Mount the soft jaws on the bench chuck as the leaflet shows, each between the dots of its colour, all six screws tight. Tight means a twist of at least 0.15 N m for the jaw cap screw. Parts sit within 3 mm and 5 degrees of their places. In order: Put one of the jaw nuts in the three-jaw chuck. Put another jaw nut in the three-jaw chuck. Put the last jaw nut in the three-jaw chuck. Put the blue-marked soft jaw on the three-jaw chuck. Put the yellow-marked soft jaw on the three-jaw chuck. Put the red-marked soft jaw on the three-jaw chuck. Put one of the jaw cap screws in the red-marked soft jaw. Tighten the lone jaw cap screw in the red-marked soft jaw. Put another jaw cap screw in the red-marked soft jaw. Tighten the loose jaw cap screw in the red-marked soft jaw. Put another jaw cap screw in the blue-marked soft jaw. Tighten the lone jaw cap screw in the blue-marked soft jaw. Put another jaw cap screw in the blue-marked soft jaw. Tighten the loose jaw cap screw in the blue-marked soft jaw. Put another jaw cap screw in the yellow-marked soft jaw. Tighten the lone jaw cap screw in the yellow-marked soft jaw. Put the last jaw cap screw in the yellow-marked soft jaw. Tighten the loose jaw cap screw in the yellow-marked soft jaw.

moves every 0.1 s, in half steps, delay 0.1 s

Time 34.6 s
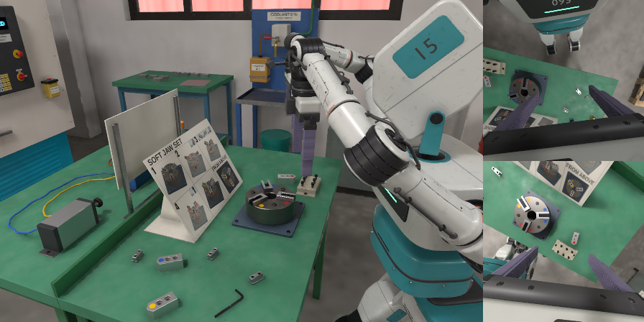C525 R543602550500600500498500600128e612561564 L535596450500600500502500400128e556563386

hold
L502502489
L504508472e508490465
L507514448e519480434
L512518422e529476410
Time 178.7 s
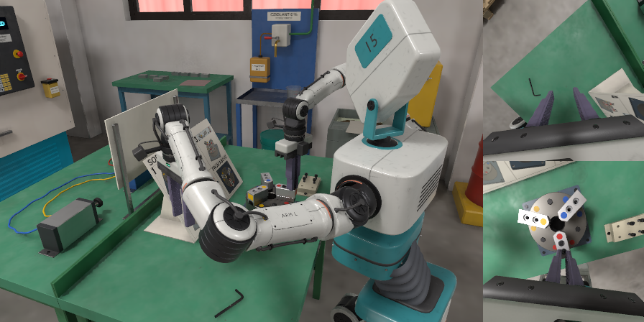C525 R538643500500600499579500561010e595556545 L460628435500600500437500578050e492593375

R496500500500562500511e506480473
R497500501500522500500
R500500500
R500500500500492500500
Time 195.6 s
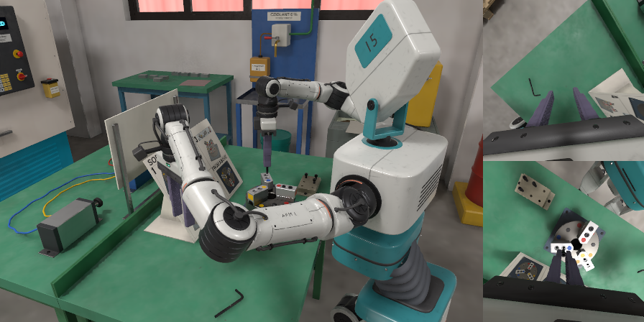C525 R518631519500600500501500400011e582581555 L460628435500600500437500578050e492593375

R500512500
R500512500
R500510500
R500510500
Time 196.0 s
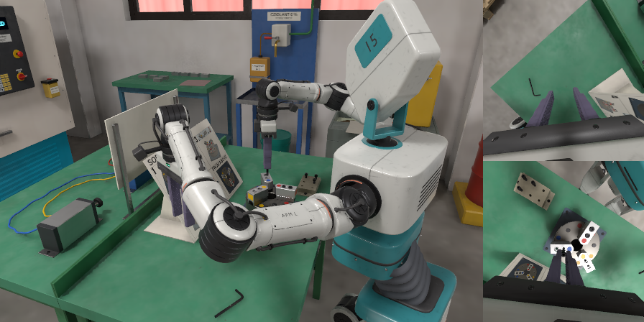C525 R519633519500600500501500400011e582583556 L460628435500600500437500578050e492593375

R500510500
R500510500
R500510500
R500512500
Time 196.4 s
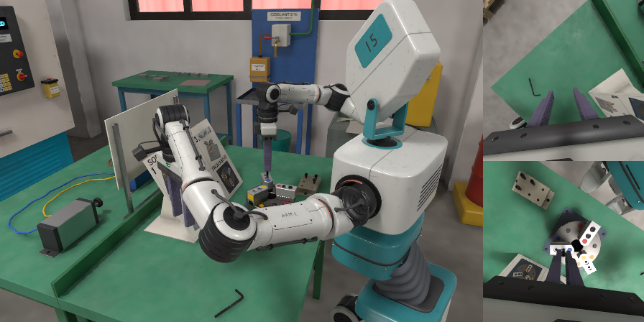C525 R519636519500600500501500400011e582584557 L460628435500600500437500578050e492593375

R500512500
R500512500
R500510500
R500510500
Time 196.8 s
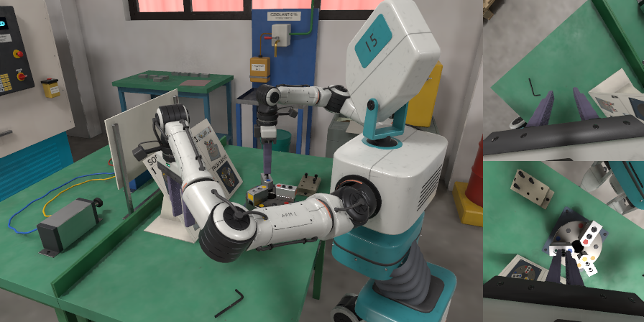C525 R519638519500600500501500400011e582585557 L460628435500600500437500578050e492593375

R500510500
R500512500
R500512500
R500510500
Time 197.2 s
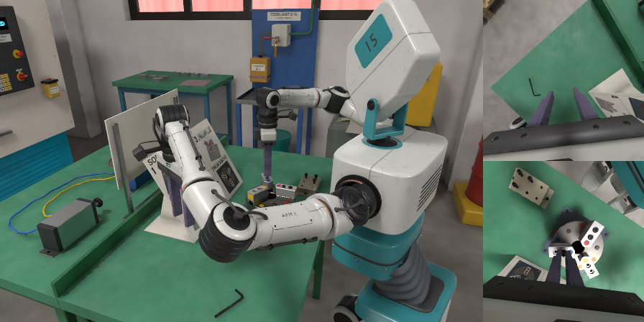C525 R519641519500600500501500400011e582587558 L460628435500600500437500578050e492593375

R500510500
R500510500e502498501
R500506500
hold
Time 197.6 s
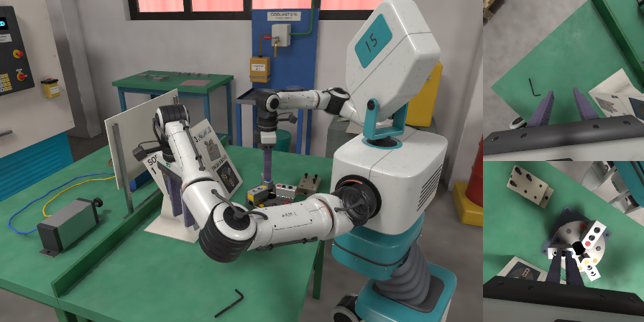C525 R519643519500600500501500400011e582587558 L460628435500600500437500578050e492593375

hold
R500502500500544500500
R500502500500590500500e504488498
R502502501500606500500
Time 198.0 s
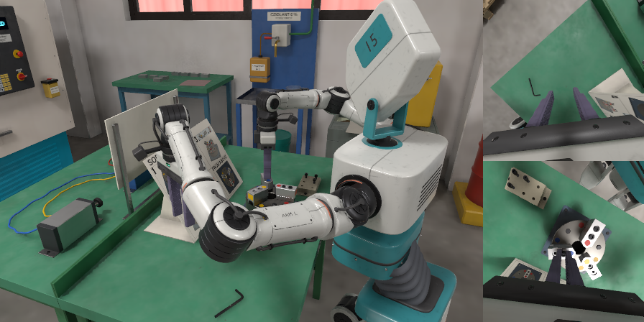C525 R519643519500600500478500402011e582585558 L460628435500600500437500578050e492593375

R502502501500606500500e507482497
R502502501500606500500
R502502501500606500500e504480493
R502502501501606498500
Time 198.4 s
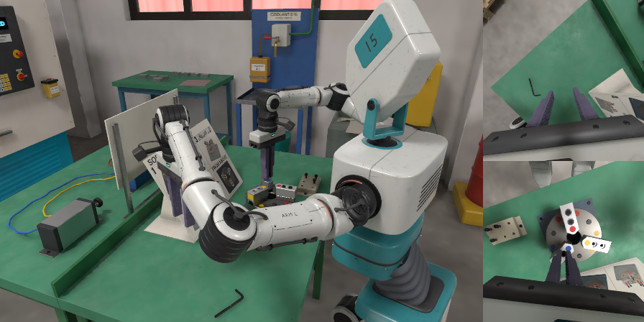C525 R519643520500600500415500448011e584581557 L460628435500600500437500578050e492593375

R502502501501606498500e504482493
R502500501500606500500
R502500501500606500500e505478492
R503500499500606500500
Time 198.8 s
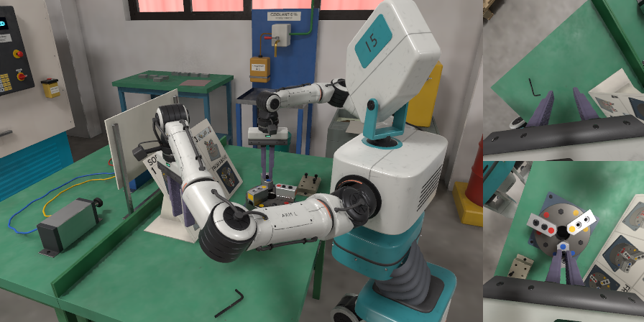C525 R519643520500600500401500515011e585579556 L460628435500600500437500578050e492593375

R503500499500608500500e506474487
R503500499498608499500
R503500499499606497500e504476486
R503500499499606497500
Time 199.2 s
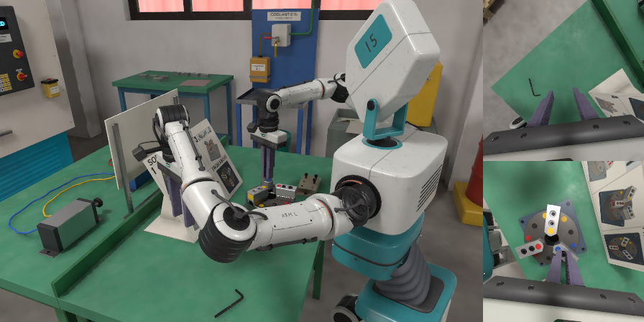C525 R519643519499600500443500582011e586573554 L460628435500600500437500578050e492593375

R503500499501606498500e505474482
R503500499501606498500
R503500499500606500500e506474480
R503500499500606500500
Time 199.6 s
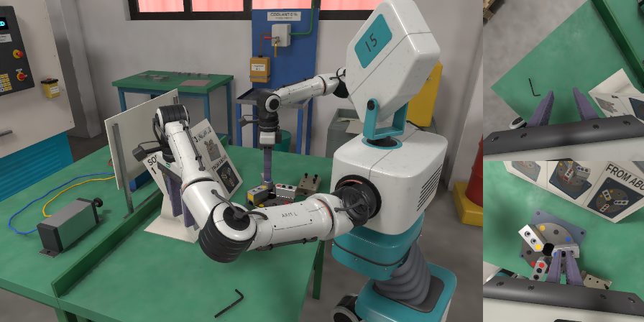C525 R519643519500600500520500598011e587568551 L460628435500600500437500578050e492593375

R501500498501606498500e504474474
R501500498499606497500
R501500498498606499500
R501500498500606500500
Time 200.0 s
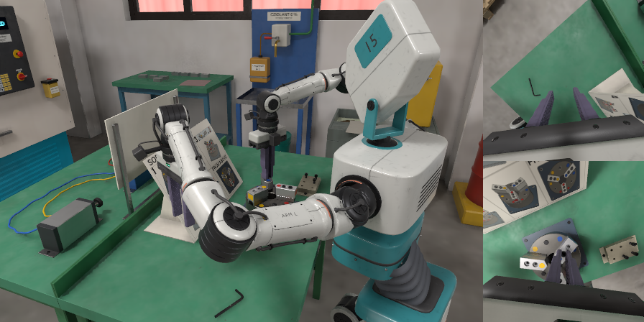C525 R519643519500600500584500554011e588563546 L460628435500600500437500578050e492593375

R501500498500606500500e501492491
R500498500500606500500e499498497
R500498500500598500515e499502502
R500498500500562500511
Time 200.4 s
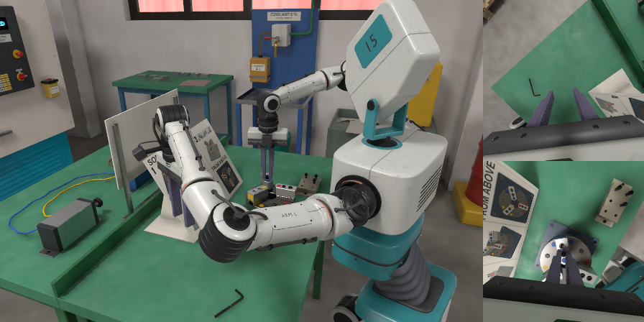C525 R519643519500600500597500476011e589561544 L460628435500600500437500578050e492593375

R500498500500522500500
hold
hold
R500500500
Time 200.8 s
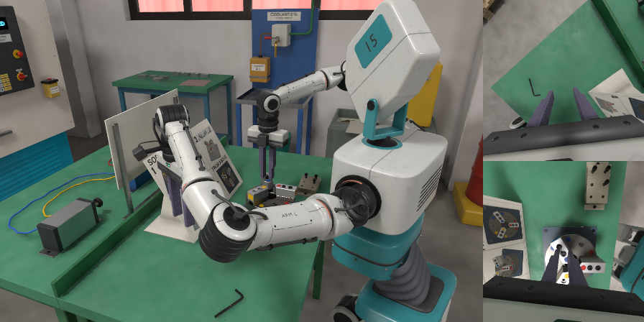C525 R519643519500600500587500451022e589561544 L460628435500600500437500578050e492593375

R500500500500492500500
R501500498500454500500
R501500498500412500500
R502502501500394500500
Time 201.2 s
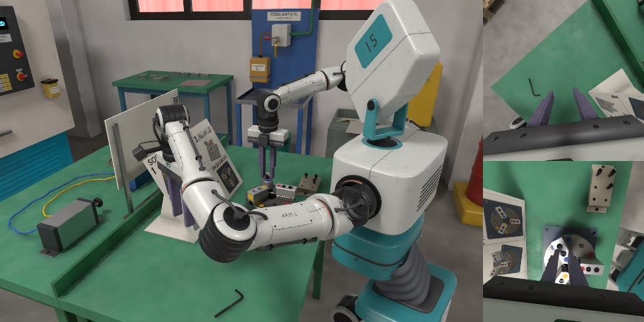C525 R519642519500600500593500464022e588562545 L460628435500600500437500578050e492593375

R502502501500390500500e493526522
R499500502500390500500
R500500500501390498500
R500500500500390500500e493524515
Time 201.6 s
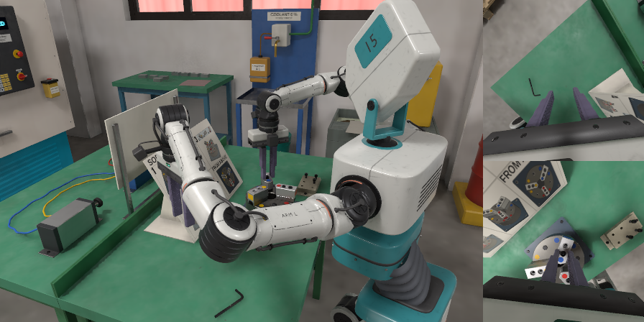C525 R519643519500600500585500553022e587570552 L460628435500600500437500578050e492593375

R499500502500390500500
R502500501500390500500e494522513
R500502500500390500500
R500500500500390500500
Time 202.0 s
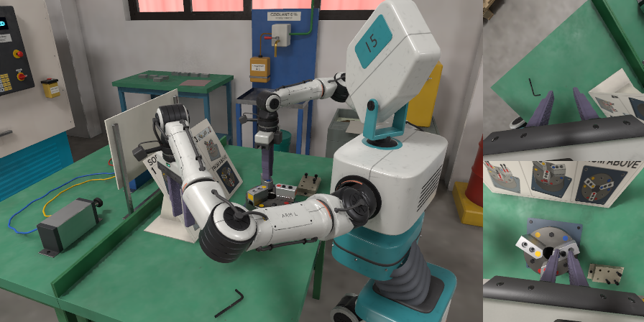C525 R519643519500600500528500596022e586574554 L460628435500600500437500578050e492593375

R500500500500390500500e493520507
R500500500500390500500
R500500500502390501500
R500502500500390500500e494518506
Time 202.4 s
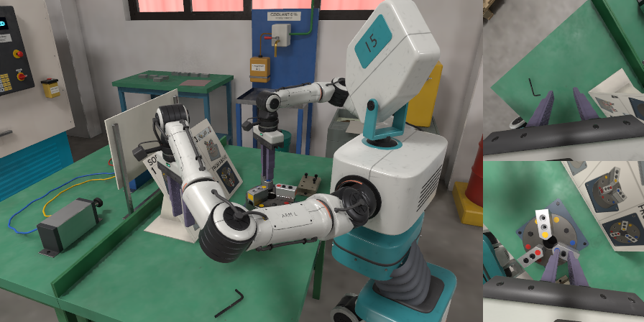C525 R519643519500600500448500585022e584579556 L460628435500600500437500578050e492593375

R500502500500390500500
R500500500500390500500
R500500500500390500500e495516504
R500500500500390500500
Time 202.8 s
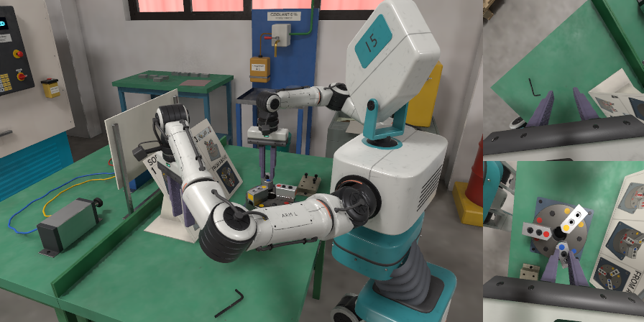C525 R519643519500600500402500519022e583584558 L460628435500600500437500578050e492593375

R498500499500390500500
R500500500500390500500e496514502
R500500500499390502500
R500500500499390502500e498512503
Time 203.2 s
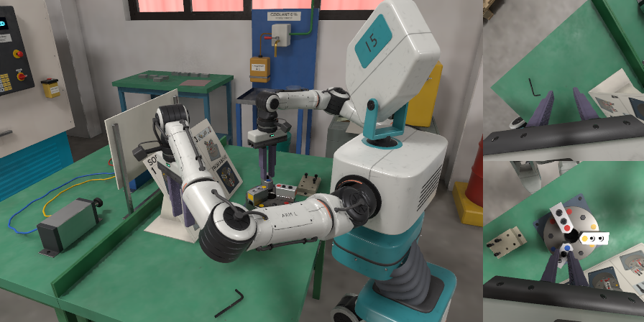C525 R519643519501600500420500440022e582587558 L460628435500600500437500578050e492593375

R500500500500394500500
R500500500500410500500
R500502500500432500500
R500502500500462500500
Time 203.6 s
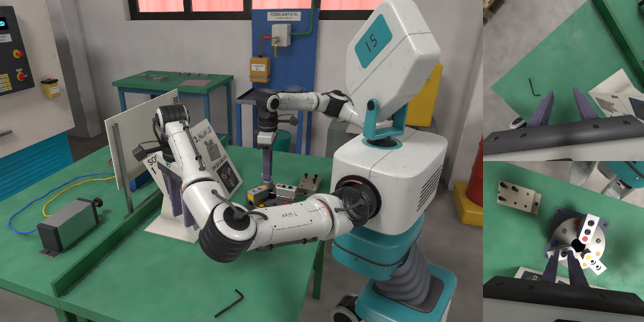C525 R519643519500600500484500401022e581590559 L460628435500600500437500578050e492593375

hold
hold
R500498500500502500478
hold
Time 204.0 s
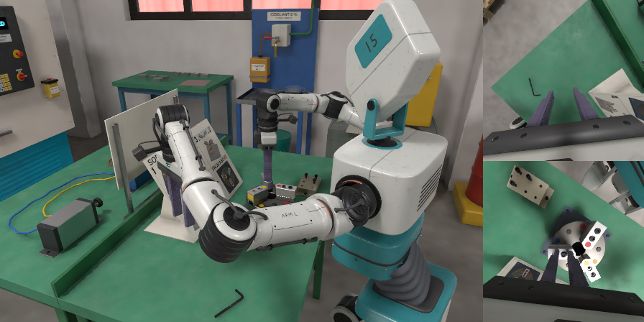C525 R519643519500600500501500400022e581591559 L460628435500600500437500578050e492593375

R500500500
hold
hold
hold
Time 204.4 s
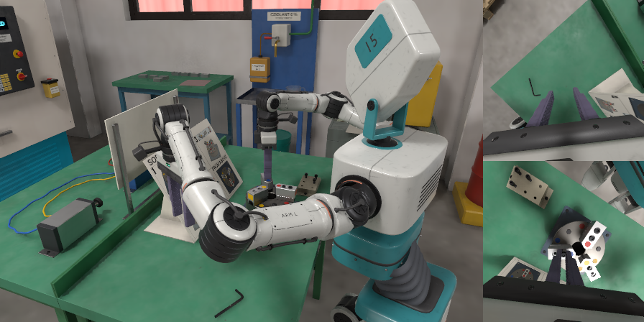C525 R519643519500600500501500400011e581591559 L460628435500600500437500578050e492593375

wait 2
R500500500500544500500e503490499
R500500500500588500500
R500500500502604501500e506482499
R500500500500606500500
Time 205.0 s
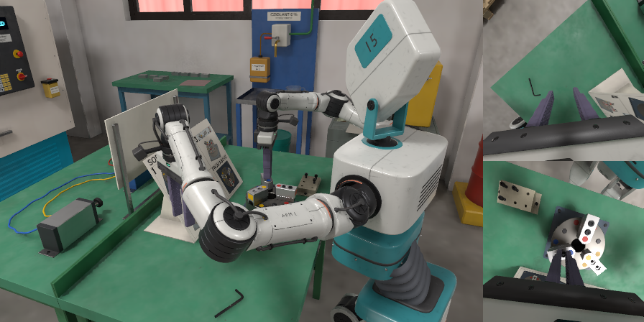C525 R519643519500600500460500409011e582589559 L460628435500600500437500578050e492593375

R500500500500608500500e505482496
R500500500501608498500
R500500500501606498500
R502500501500606500500e505480496
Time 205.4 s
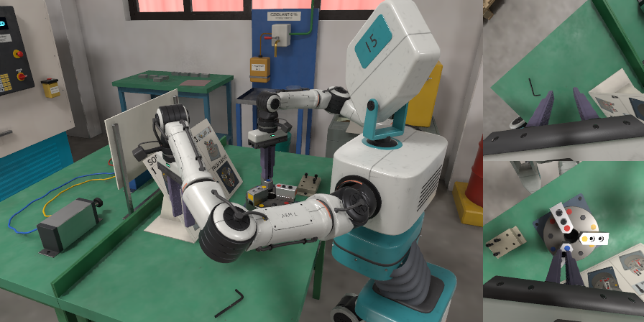C525 R519643519500600500410500457011e582586558 L460628435500600500437500578050e492594375

R502500501500606500500
R502500501501606498500
R502500501501606498500e504480493
R502500501500606500500
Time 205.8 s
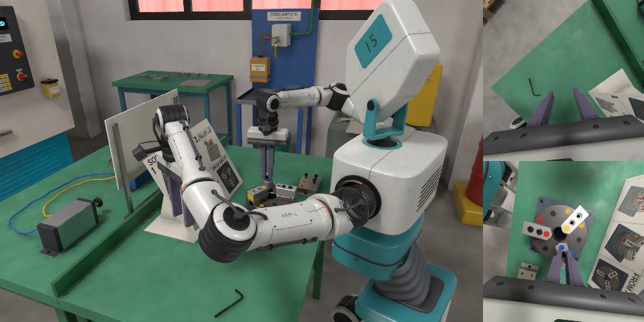C525 R519643519500600500406500535011e583583557 L460628435500600500437500578050e492593375

R502500501500606500500
R502500501501606498500e504480490
R502500501499608497500
R503500499500608500500e506476490
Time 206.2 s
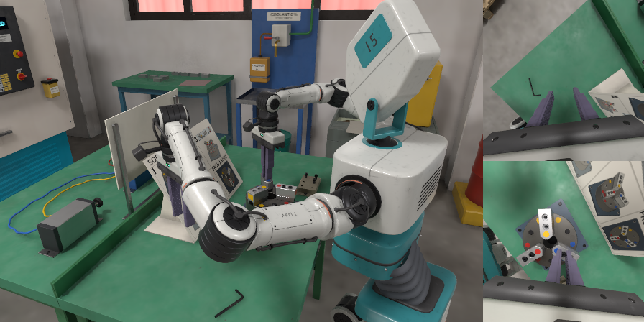C525 R518643519500600500470500595011e585577556 L460628435500600500437500578050e492593375

R503500499500606500500
R503500499499606497500e506476487
R503500499499606497500
R503500499500606500500e505474484
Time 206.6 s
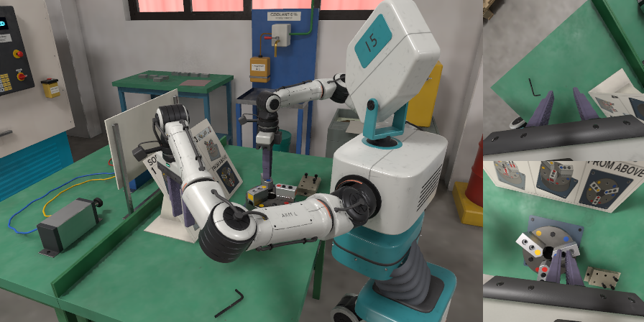C525 R518643519500600500539500592011e586573554 L460628435500600500437500578050e492593375

R503500499500606500500
R503500499501606498500e506474480
R503500499501606498500
R501500498500606500500e505474477
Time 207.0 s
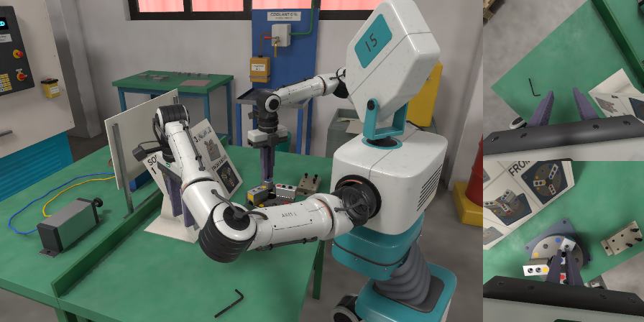C525 R519643520500600500597500526011e587567549 L460628435500600500437500578050e492593375

R501500498500606500500
R501500498500598500514
R501500498500562500511e502484485
hold
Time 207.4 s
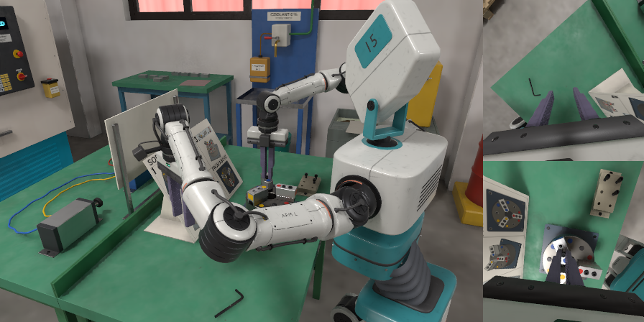C525 R519643520500600500591500459011e588563546 L460628435500600500437500578050e492593375

hold
R499500502500492500500
R499500502500454500500
R500500500500412500500e497520519
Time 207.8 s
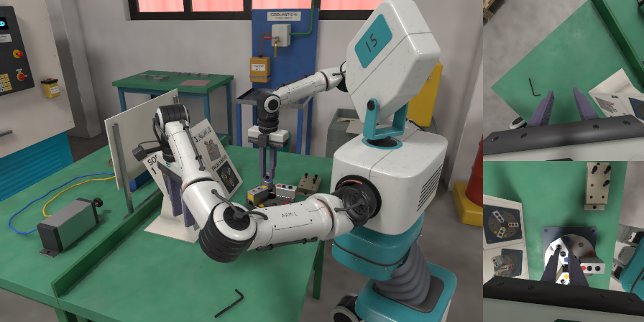C525 R519643519500600500588500453022e588562545 L460628435500600500437500578050e492593375

R500500500500392500500
R500500500500390500500e494526520
R499500502500390500500
R500500500500390500500e494524517
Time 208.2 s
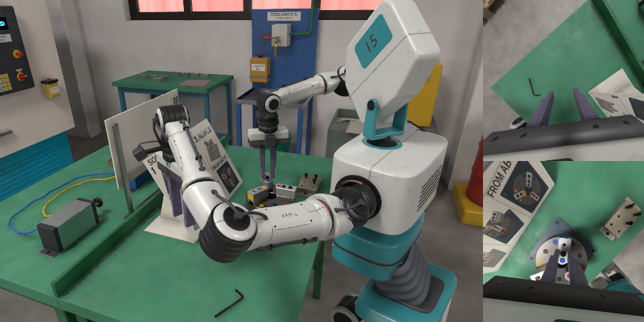C525 R519643519500600500597500524022e587567550 L460628435500600500437500578050e492594375

R500500500500390500500
R500500500500390500500
R502502501500390500500e492522512
R500502500500390500500
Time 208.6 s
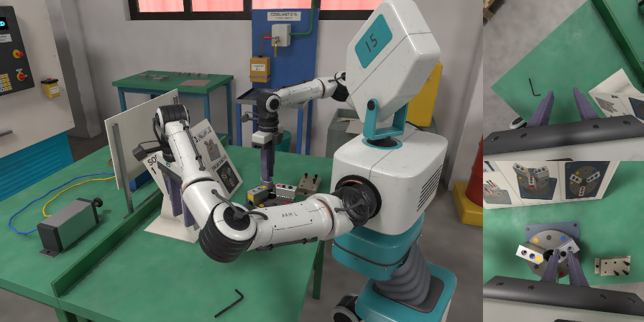C525 R519643519500600500538500593022e586574555 L460628435500600500437500578050e492593375

R500500500500390500500
R500500500500390500500e493520507
R500500500502390501500
R500500500502390501500
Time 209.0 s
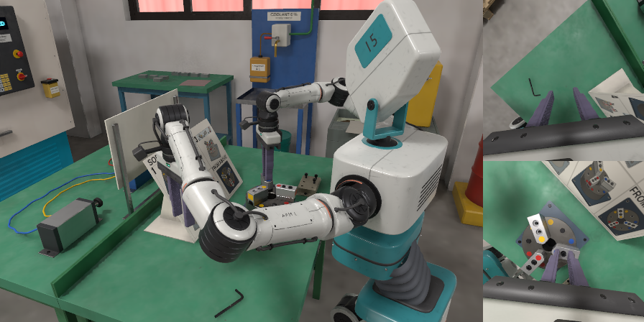C525 R519643519500600499466501594022e585578556 L460628435500600500437500578050e492593375

R500500500500390500500e495516504
R500500500500390500500
R500500500500390500500
R500502500500390500500e495518504
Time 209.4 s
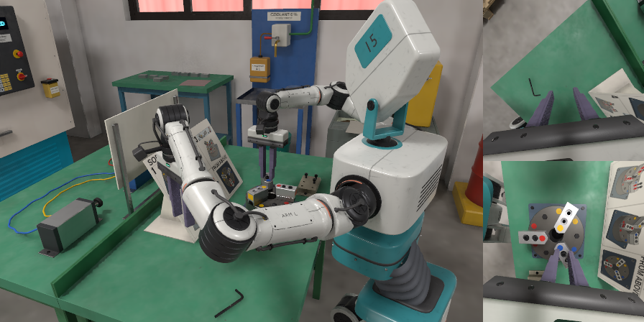C525 R519643519500600500408500538022e583582557 L460628435500600500437500578050e492593375

R499500502500390500500
R500500500500390500500
R500500500502390501500e496512502
R501500498500390500500
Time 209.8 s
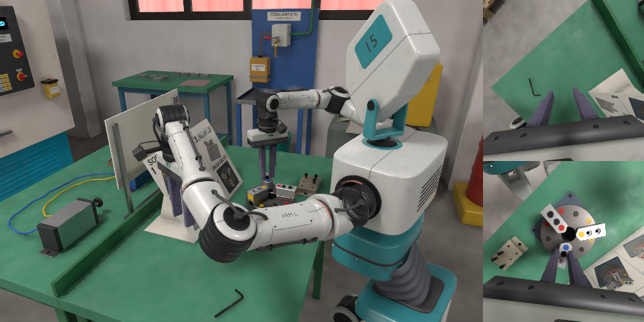C525 R519643520500600500409500458022e582587558 L460628435500600500437500578050e492594375

R500500500500390500500
R500500500500394500500e498512503
R500500500500410500500
R500500500500432500500
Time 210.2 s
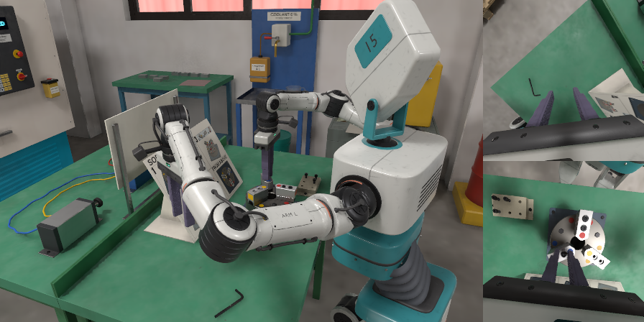C525 R519643519500600500469500405022e581590559 L460628435500600500437500578050e492593375

R500502500500464500500
R500500500500488500500
hold
R498500499500500500478
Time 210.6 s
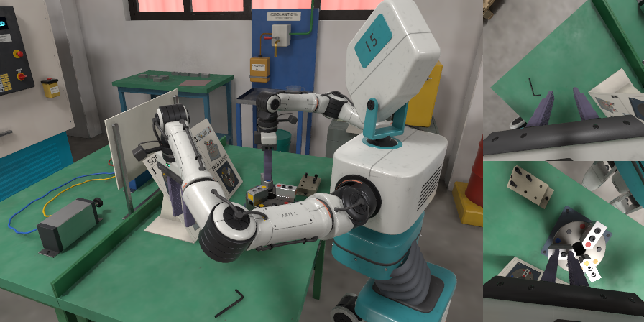C525 R519643520500600500501500400022e581591559 L460628435500600500437500578050e492593375

hold
R500500500
hold
hold
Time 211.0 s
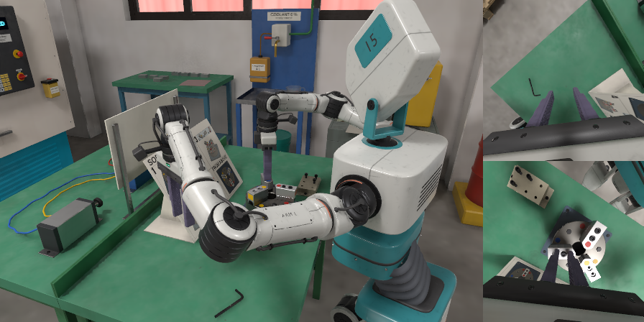C525 R519643519500600500501500400022e581591559 L460628435500600500437500578050e492593375

hold
hold
hold
R500500500500546500500e504492500
R500500500500590500500
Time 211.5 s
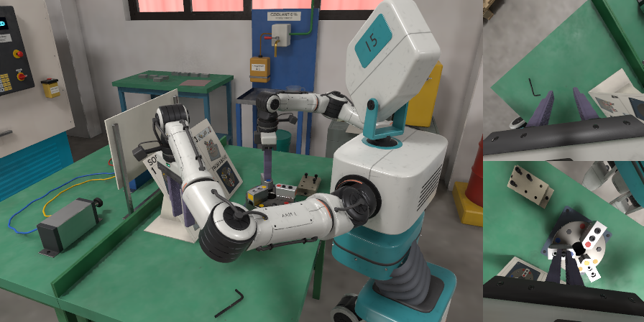C525 R519643519500600500497500400011e581591559 L460628435500600500437500578050e492593375

R500500500500606500500e506486499
R500500500500606500500
R500500500500606500500e506484499
R500500500500606500500
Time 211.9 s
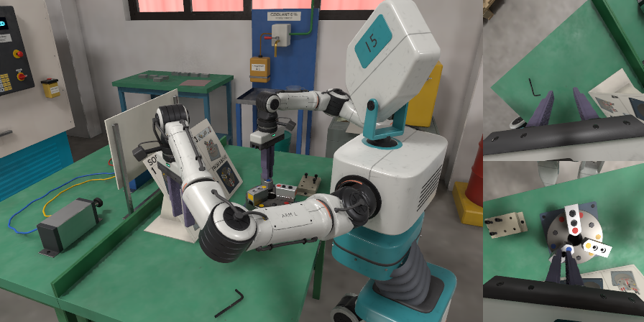C525 R519643519500600500427500432011e582588558 L460628435500600500437500578050e492593375

R500500500500606500500
R502500501500606500500e507482497
R502500501500606500500
R502500501501606498500
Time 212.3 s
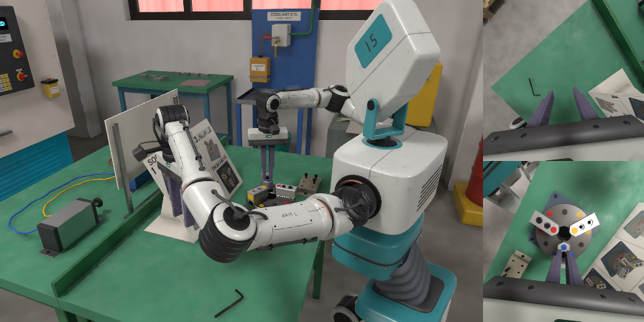C525 R519643519500600500400500505011e583585558 L460628435500600500437500578050e492593375

R502500501501606498500e504478493
R502500501501608498500
R502500501500608500500
R502500501501606498500e505480492
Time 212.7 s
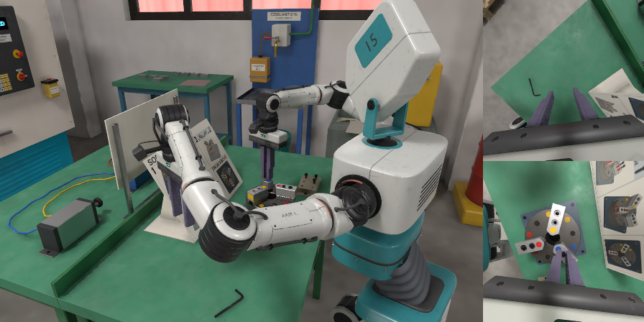C525 R519643519499600500443500582011e584580557 L460628435500600500437500578050e492593375

R502500501501606498500
R502500501501606498500e506476487
R503500499500606500500
R503500499500606500500
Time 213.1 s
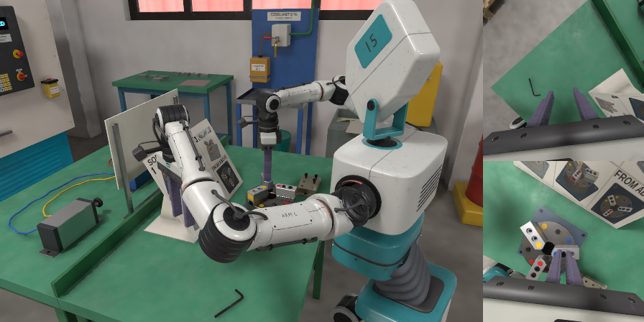C525 R519643519499600500520500598011e585575555 L460628435500600500437500578050e492594375

R503500499501606498500e504474486
R503500499499606497500
R503500499498606499500e506474483
R503500499500606500500
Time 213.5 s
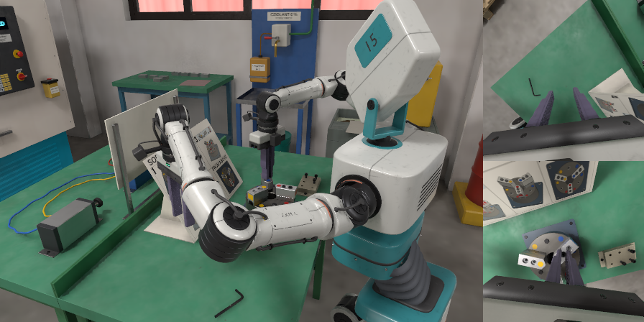C525 R519643519500600500578500562011e586571553 L460628435500600500437500578050e492593375

R503500499501606498500
R503500499501606498500e504474479
R501500498500606500500
R501500498500600500514e503474476
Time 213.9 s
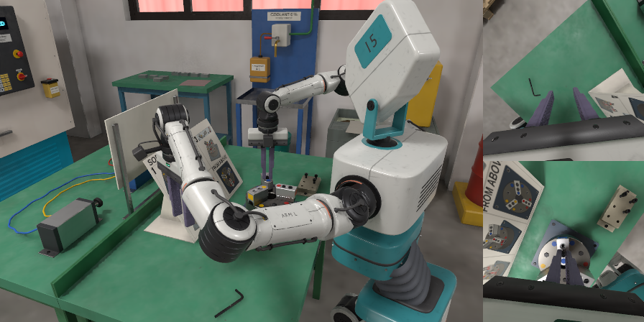C525 R519643519500600500597500477011e588565548 L460628435500600500437500578050e492593375

R501500498500562500511
hold
R501500498500502500500
hold
